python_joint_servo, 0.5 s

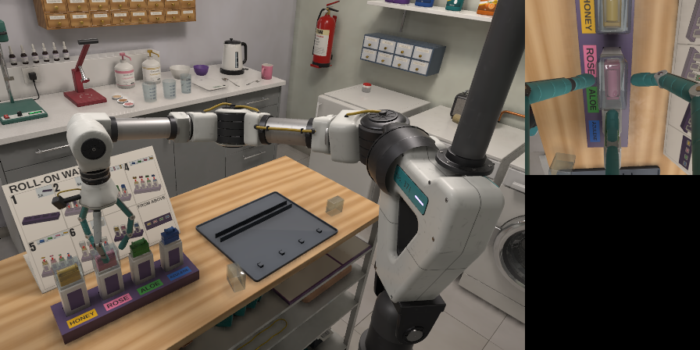R joints 77 38 -68 66 -105 97 -67, 649 -235 170, 1 0 -100, 4 -100 0, 48, tips 0 -30 199, 27 16 200, -26 15 199. Torso joints 444. Base. Camera 395 517 811, -13 -86 -49, -99 11 6
arm.servo_j([1.352, 0.660, -1.196, 1.158, -1.841, 1.701, -1.164])
arm.gripper.move(0.048)
arm.move_thumb(0.000, -0.030, 0.199)
arm.move_index(0.027, 0.016, 0.200)
arm.move_middle(-0.026, 0.015, 0.199)
torso.move(0.444)
base.move(0.000, 0.000, 0.000)

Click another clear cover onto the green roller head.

arm.servo_j([1.384, 0.751, -1.175, 1.289, -1.794, 1.779, -1.123])
arm.gripper.move(0.051)
arm.move_thumb(0.000, -0.032, 0.199)
arm.move_middle(-0.027, 0.016, 0.199)
